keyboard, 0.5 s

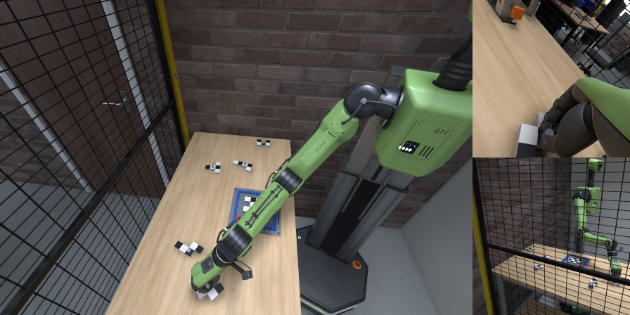R -91 764 230, 0 100 0, -93 0 -37, 6, tips 15 35 125, 24 55 126, 7 57 125, -10 40 63. Base. Camera 803, 0 67 74, 100 0 0

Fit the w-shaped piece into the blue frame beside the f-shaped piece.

> d26 r31 w67 e12 x6
